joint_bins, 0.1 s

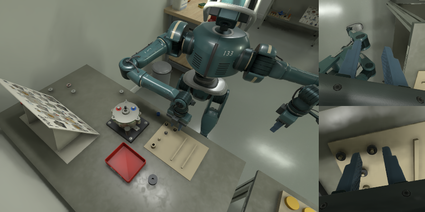R joints 81 23 -91 108 -100 88 95, 386 -38 51, 0 0 -100, 18 98 0, 32. L joints 118 99 -100 136 -80 106 -76, 262 375 181, -1 0 -100, 91 -41 -1, 32. Torso joints 407. Base. Camera 859 45 777, -59 -23 -77, -44 90 6

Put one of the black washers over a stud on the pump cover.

128 128 128 127 128 128 128 75 128 128 128 128 128 128 128 75 128 128 128 128
